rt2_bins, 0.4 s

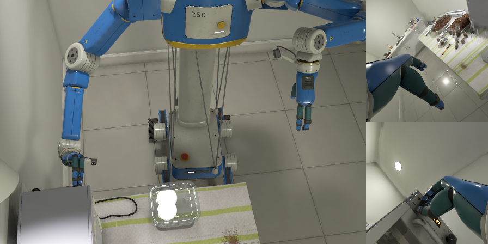R 626 -443 305, 100 8 0, -2 24 97, 18, tips 16 26 124, 20 59 125, 4 59 125. L 516 230 488, 0 0 -100, -100 0 0, 96, tips 15 12 123, 21 -106 124, 4 -106 125. Base. Camera 1388 -198 1726, -57 6 -82, 7 100 2

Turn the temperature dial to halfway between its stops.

0 128 129 127 53 123 129 247 127 128 128 128 128 128 128 128 128 128 128 128 128 128 128 0 128 128 128 128 128 128 128 128 128 128 128 128
